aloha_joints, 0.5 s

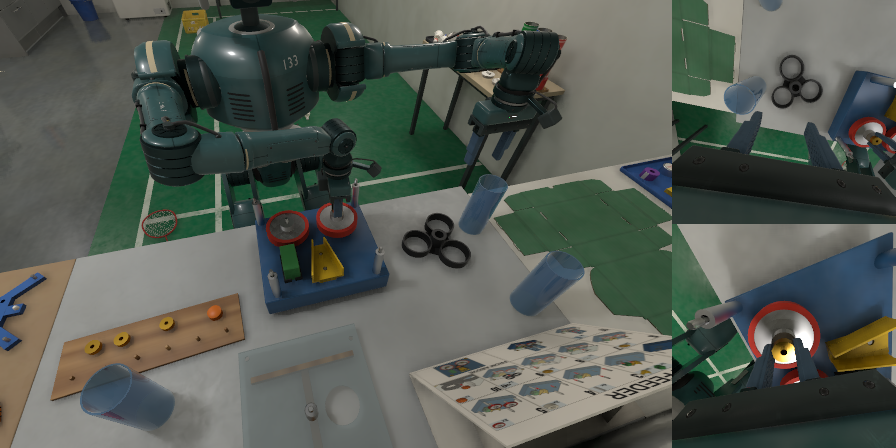R joints 95 -4 -99 98 -86 80 -158, 318 106 132, -1 0 -100, 98 -19 -1, 27. L joints 105 73 -85 98 98 -109 22, 417 412 292, 0 0 -100, -7 -100 0, 60. Torso joints 355. Base. Camera 826 -76 693, -62 22 -76, 32 95 1
[1.836, 1.278, -1.479, 1.713, 1.702, -1.900, 0.389, 0.54, 1.650, -0.067, -1.734, 1.711, -1.509, 1.388, -2.756, 0.25, 0.355, 0.000, 0.000, 0.000]

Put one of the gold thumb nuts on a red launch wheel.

[1.836, 1.277, -1.480, 1.712, 1.702, -1.900, 0.389, 0.54, 1.644, -0.062, -1.742, 1.715, -1.517, 1.381, -2.756, 0.20, 0.355, 0.000, 0.000, 0.000]
